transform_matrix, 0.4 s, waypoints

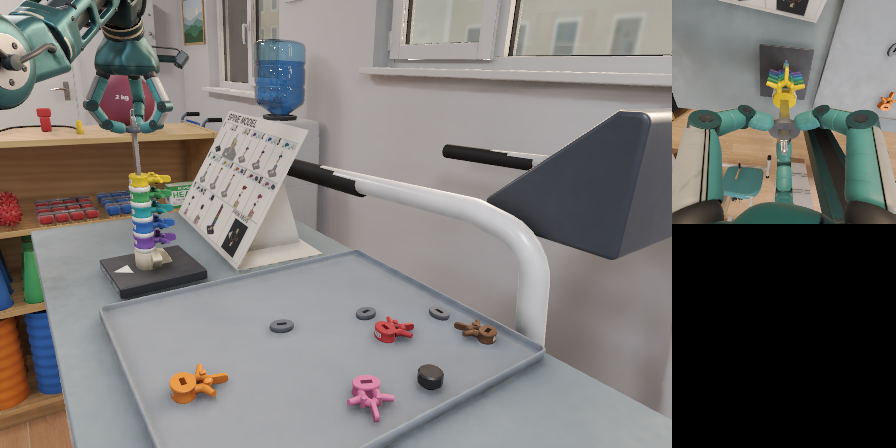R 446 392 1123, 0 0 -100, -38 -93 -1, 28, tips 0 -22 136, 19 11 136, -19 11 137. Base. Camera 272 -439 1231, 55 77 -31, 82 -57 4
matrix: 0.926 -0.378 0.005 0.446 -0.378 -0.926 0.004 0.392 0.003 -0.005 -1.000 1.123; gripper: 0.028; thumb: 0.000 -0.022 0.136; index: 0.019 0.011 0.136; middle: -0.019 0.011 0.137
base: 0.000 0.000 0.000

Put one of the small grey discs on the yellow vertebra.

matrix: 0.926 -0.377 0.006 0.446 -0.377 -0.926 0.004 0.392 0.004 -0.006 -1.000 1.101; gripper: 0.024; thumb: 0.000 -0.021 0.135; index: 0.018 0.010 0.136; middle: -0.017 0.010 0.135
base: 0.000 0.000 0.001
